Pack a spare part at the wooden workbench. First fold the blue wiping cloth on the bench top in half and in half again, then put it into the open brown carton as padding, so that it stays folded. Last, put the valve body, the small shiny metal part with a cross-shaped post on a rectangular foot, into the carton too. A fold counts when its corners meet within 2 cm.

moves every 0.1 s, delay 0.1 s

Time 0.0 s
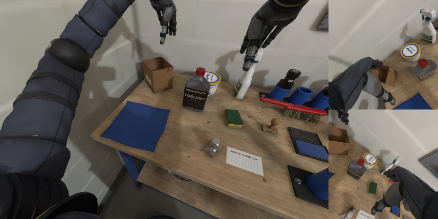C544 R554538336500600500538500593096t515488623i521606624m504606625r487607622l472604602e602520265 L502538386500600500462500407096t515512623i521394624m504394625r487393622l472396602e435537332

hold
R500498500 L500498500
R500494500e500494500 L500494500e500494500
R500489500e500489500 L500489499e500489500
R500484499e500484500 L500484499e500484500
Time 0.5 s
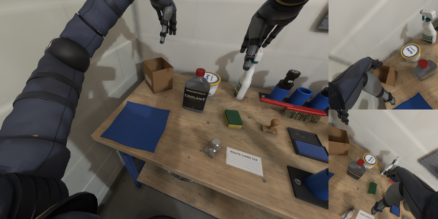C544 R554538336500600500538500593096t515488623i521606624m504606625r487607622l472604602e602520265 L502538386500600500462500407096t515512623i521394624m504394625r487393622l472396602e435537332

R500480499e500481500 L500479499e501480500
R500475499e499477500 L500474500e502477500
R500476500e499477500 L500476500e501477500
R500477500e499478500 L500478500e500478500
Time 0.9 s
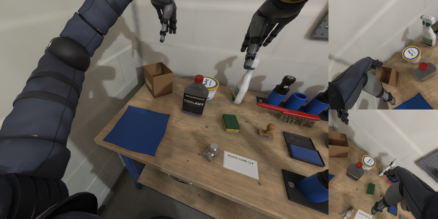C544 R554537336500600500538500592096t515488623i521606624m504606625r487607622l472604602e602521265 L501536386500600500462500407096t515512623i521394624m504394625r487393622l472396602e436537332

R499479500e500479500 L500479500e500479500
R499479500e500479500 L500479500e500479500
R500479500e500479500 L500480499e500480500
R500479500e500480500 L500479499e500480500
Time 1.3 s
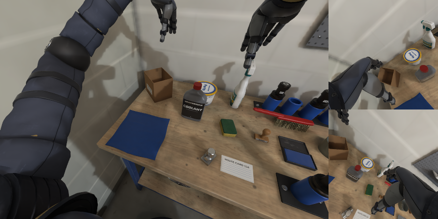C544 R554536336500600500538500592096t515488623i521606624m504606625r487607622l472604602e602520265 L502536386500600500462500407096t515512623i521394624m504394625r487393622l472396602e436537332

R500480499e500480500 L500480500e500480500
R500480499e500480500 L500480500e500480500
R500480500e500480500 L500480500e500480500
R500481500e501481500 L500481500e499480500
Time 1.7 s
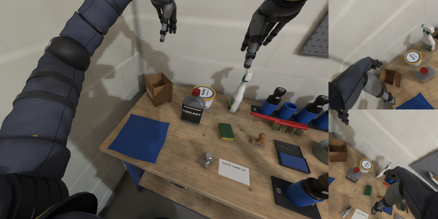C544 R554536336500600500538500592096t515488623i521606624m504606625r487607622l472604602e602520265 L502536386500600500462500407096t515512623i521394624m504394625r487393622l472396602e436537332

R500480500e500480500 L500480500e500480500
R500480500e500480500 L500480500e500480500
R500480500e500480500 L500479499e500480500
R500481499e501480500 L500480499e499480500
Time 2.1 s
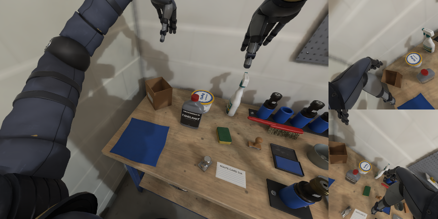C544 R554536336500600500538500592096t515488623i521606624m504606625r487607622l472604602e602520265 L502536386500600500462500407096t515512623i521394624m504394625r487393622l472396602e436537332

R500479499e500479500 L500479500e500479500
R500479500e500480500 L500480500e500480500
R500483500e501482500 L500483500e499482500
R500489500e502485500 L500489500e497486501
